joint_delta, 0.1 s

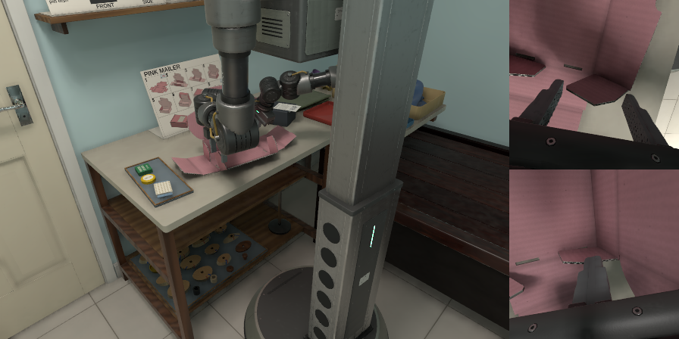R joints 18 15 -54 85 -9 -67 -29, 490 -98 76, 43 2 -90, 90 6 43, 0. L joints 2 -2 -11 91 -39 -93 -45, 399 138 77, 3 0 -100, -100 9 -3, 76. Torso joints 946. Base. Camera -575 685 676, 69 -50 -52, -60 -80 -3

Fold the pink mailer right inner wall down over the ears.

R500497498483499510498500 L508498502491501499498500 B500500500
